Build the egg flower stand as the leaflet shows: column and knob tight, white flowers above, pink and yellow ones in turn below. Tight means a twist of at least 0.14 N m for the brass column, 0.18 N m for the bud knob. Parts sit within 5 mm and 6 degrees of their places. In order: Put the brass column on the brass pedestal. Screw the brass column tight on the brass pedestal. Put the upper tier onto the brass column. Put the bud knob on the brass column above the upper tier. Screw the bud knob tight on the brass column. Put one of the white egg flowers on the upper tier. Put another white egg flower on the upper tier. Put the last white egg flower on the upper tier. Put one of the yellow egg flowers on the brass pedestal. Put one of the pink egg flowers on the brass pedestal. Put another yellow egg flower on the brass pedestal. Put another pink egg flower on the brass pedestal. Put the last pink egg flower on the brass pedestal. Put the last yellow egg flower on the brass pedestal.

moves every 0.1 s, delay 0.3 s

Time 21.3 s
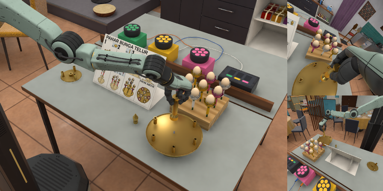C541 R532701471504600502587496550015t520538649i531572650m507573650r486552567e428644482

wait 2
R500499501
R500499502
R500499502 B500500499
B500500498
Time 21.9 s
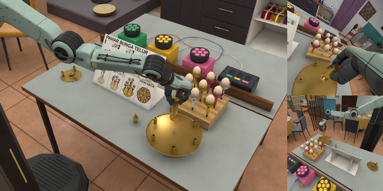C541 R532701471504600502586496550015t520538649i531572650m507573650r486552567e428644482

R500499502500499500500t502525492 B500500496
B499500495
R500498504 B499500495
R500498506 B499500494
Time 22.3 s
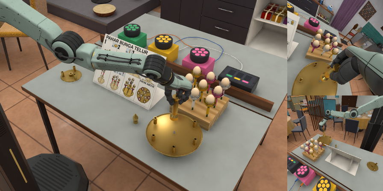C541 R532701471504600502587496550015t520538649i531572650m507573650r486552567e428644482

R501499508500499500500 B500500493
R501499509 B499500493
R501499511500498500500 B499500492
R501499511 B499500491
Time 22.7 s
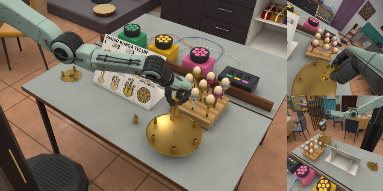C541 R532701470504600502587496549015t520538649i531572650m507573650r486552567e428644481

R501499511500498500500 B499500490
R502499513 B499500489
R502499514500498500500 B499500488
R502499516500498500500 B499500488
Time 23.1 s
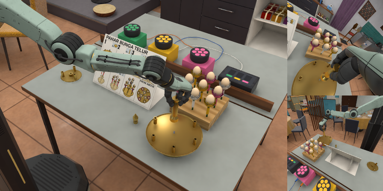C541 R532701469503600502587496549015t520538649i531572650m507573650r486552567e428644480

R502499518500498500500 B498500487
R502499518500498500500 B498500486
R502498518501497500500 B499500485
R503498520501497500500 B499500485
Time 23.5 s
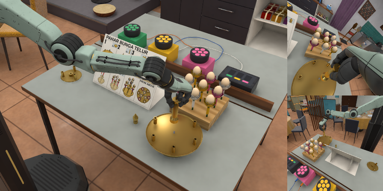C541 R532701468503600502587496549015t520538649i531572650m507573650r486552567e428645479

R504499522500497499500 B498500484
R503499523500497499500 B498500484
R503498523500497500500 B498500483
R503498524500497500500 B498500482
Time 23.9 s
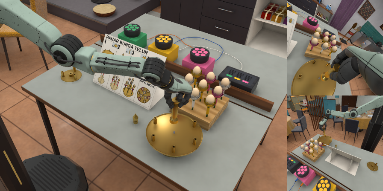C541 R532701466503600502587496548015t520538649i531572650m507573650r486552567e428646478

R504499525500497500500t501525492i497485495 B498500481
R504500526500497500500 B498500481
R504499527500496500500 B498500480
R504499528500496500500 B498500480
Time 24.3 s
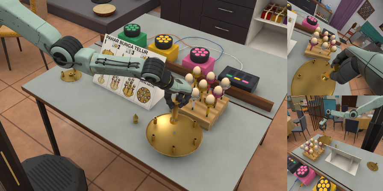C541 R532701466504600502588496548015t520538649i531572650m507573650r486552567e427647478

R504499529500496500500 B498500479
R504499530501496500500 B497500479
R504498530501496500500 B497500478
R504498530500496500500 B498500478
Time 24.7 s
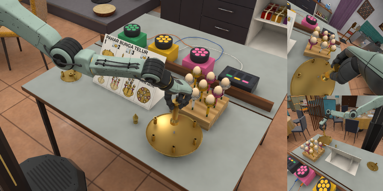C541 R532701465504600501588496547015t519538649i530572650m507573650r486552567e427648476

R505499532500496500500 B498500477
R506499533500495500500 B497500477
R505499533500495500500 B497500477
R505498533500495499500 B498500476
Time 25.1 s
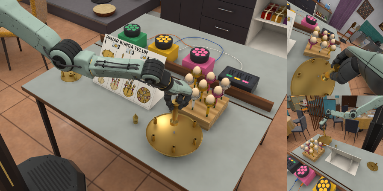C541 R531701464503600502588496547015t519538649i530572650m507573650r486552567e427649475

R505499534500496499500 B498500476
R505499535501496500500 B497500476
R505499536501495500500 B497500476
R505499535500495500500 B497500475
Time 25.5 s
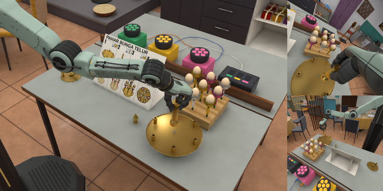C541 R532701463504600501588496547015t519538649i530572650m507573650r486552567e427650474

R505499535500495500500 B497500475
R506499535500495500500 B498500475
R506499536500495500500 B498500475
R506499537500495500500 B497500475
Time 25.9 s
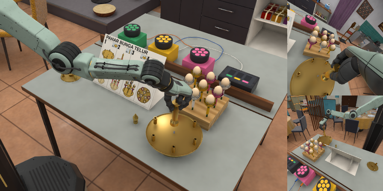C541 R532701463504600502588496547015t519538649i530572650m507573650r486552567e426650473

R506499537500495500500 B497500475
R505498536501495500500 B497500475
R505498536501495500500 B497500475
R506499537500495500500 B497500475
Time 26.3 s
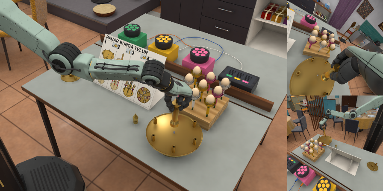C541 R532701462503600501588496547015t519538649i530572650m507573650r486552567e426651472

R506499537500495500500 B498500475
R506499537500495500500 B498500475
R506499536500495499500 B497500475
R506499536500495499500 B497500475
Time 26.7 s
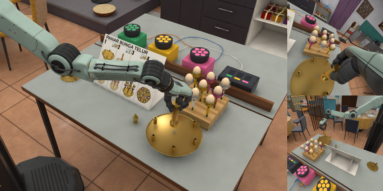C541 R532701462503600502588496546015t519538649i530572650m507573650r486552567e426651471

R505499536501496500500 B497500476
R506498536501496500500 B497500476
R506499536500495500500 B497500476
R505499535500495500500 B498500476
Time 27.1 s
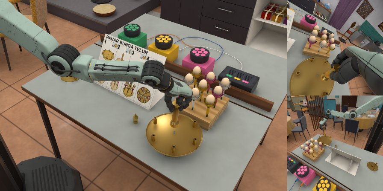C541 R532701462504600501588496547015t519538649i530572650m507573650r486552567e426651470

R505499535500495500500 B498500477
R506499534500495500500 B498500477
R506498534500495500500 B497500478
R505498534500496499500 B497500478
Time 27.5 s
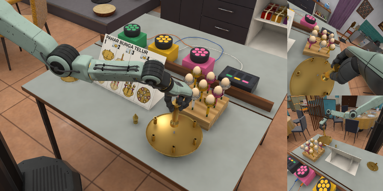C541 R532701462503600502589496546015t519538649i530572650m507573650r486552567e425651469

R504499533501496499500 B498500478
R504499532501496500500 B498500479
R506499531500495500500 B498500479
R506499531500495500500 B498500480
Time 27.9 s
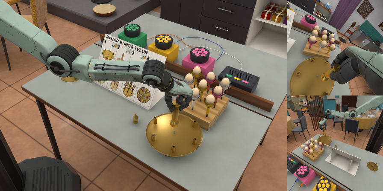C541 R532701462504600501589496546015t519538649i530572650m507573650r486552567e425650468

R505499530500496500500 B498500480
R504499530500496500500 B498500481
R503499529500496500500 B498500482
R504498528500496500500 B498500482
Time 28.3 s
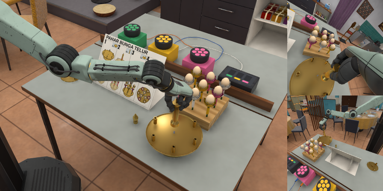C541 R532701462504600502588496547015t519538649i530572650m507573650r486552567e425650468

R504499527500497500500 B498500483
R504499526501497500500 B498500483
R504499525501497500500 B498500484
R504498524500497499500 B498500485
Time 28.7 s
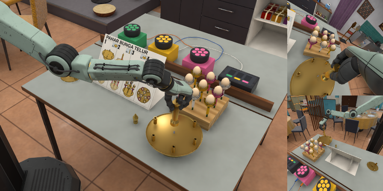C541 R532701463503600501588496547015t519538649i530572650m507573650r486552567e425649467

R504498523500497499500 B498500486
R503499523500497500500 B499500486
R503498521500497500500 B499500487
R503499520500497500500 B499500488
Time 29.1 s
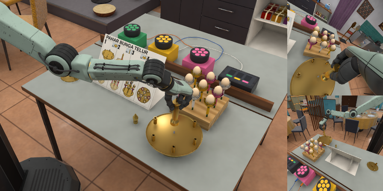C541 R532701464504600502588496547015t519538649i530572650m507573650r486552567e425649467

R503499519500497500500 B498500489
R502499518500497500500 B499500489
R502499517 B499500490
R502499516500498500500 B499500491
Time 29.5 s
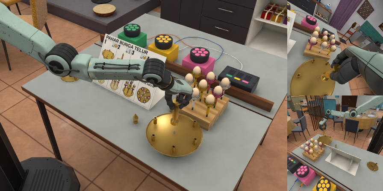C541 R532701465504600502588496547015t519538649i530572650m507573650r486552567e425648467

R502499514500498500500 B499500492
R501499513500498500500 B499500493
R501499512500498500500 B499500494
R501499511 B499500494
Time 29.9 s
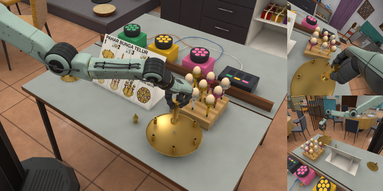C541 R532701466503600502588496548015t519538649i530572650m507573650r486552567e425647467

R501499509500499500500 B500500495
R501499508 B500500496
R501499508500499500500 B500500497
R501499507
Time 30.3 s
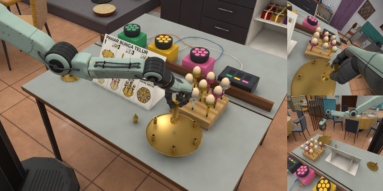C541 R532701467503600502587496548015t519538649i530572650m507573650r486552567e425647467

R500499505500499499500
R499498508500498499500
R497499509
R497499507 B502500500
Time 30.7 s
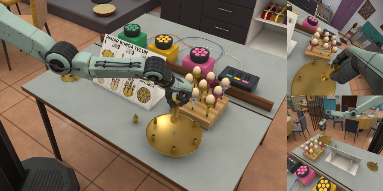C541 R533701468503600502587496549015t519538649i530572650m507573650r486552567e425647468

R496499503 B503500500
R497498501 B504500500
R495500500 B506500500
R493500500 B507500500
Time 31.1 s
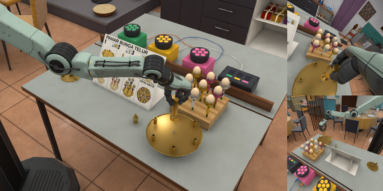C541 R532701471504600502586496550015t519538649i530572650m507573650r486552567e424649469

R492500500 B508500500
R491499501 B509500500
R490499501 B510500500
R489499500 B511500500
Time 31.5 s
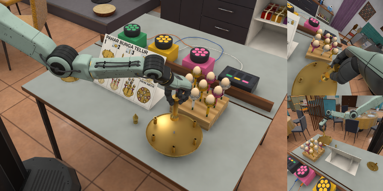C541 R532701471504600502586496550015t519538649i530572650m507573650r486552567e425652469

R488499500 B511500500
R488499501 B512500500
R487500501 B513500500
R486499501 B514500501
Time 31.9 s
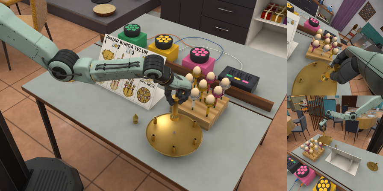C541 R532701471504600502586496550015t519538649i530572650m507573650r486552567e425657470

R485500501 B515500501
R485499501 B515500500
R485499501 B516500500
R483499501 B516500500
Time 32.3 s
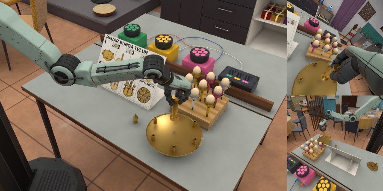C541 R532701471504600502586495550015t519538649i530572650m507573650r486552567e426663470

R483499501 B516500500
R483500501 B517500500
R483499501 B517500500
R484499501 B517500500
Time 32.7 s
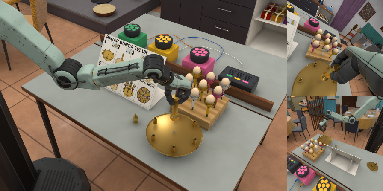C541 R532701472504600502586495550015t519538649i530572650m507573650r486552567e427668470

R484500501 B517500500
R483499501 B517500500
R483500501 B516500500
R484499501 B516500500
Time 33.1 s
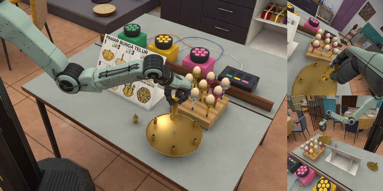C541 R532701471504600502586495550015t519538649i530572650m507573650r486552567e429673471

R484499501 B516500500
R484499501 B516500500
R485500501 B515500500
R485500501 B515500500
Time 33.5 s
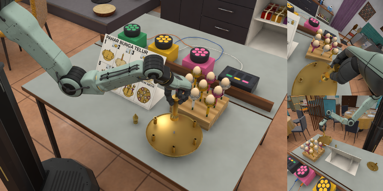C541 R532701471504600502586495550015t519538649i530571650m507573650r486552567e430677471

R486499501 B514500500
R487499500 B513500500
R488499500 B512500501
R488499501 B512500501
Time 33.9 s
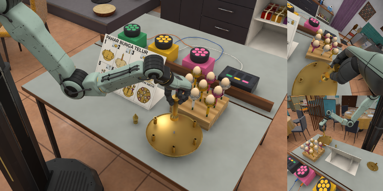C541 R532701472504600502586495550015t519538649i530571650m507573650r486552567e432681471

R489499501 B511500500
R491499500 B509500500
R491499500 B508500500
R491499501t503525491i498485494 B508500500
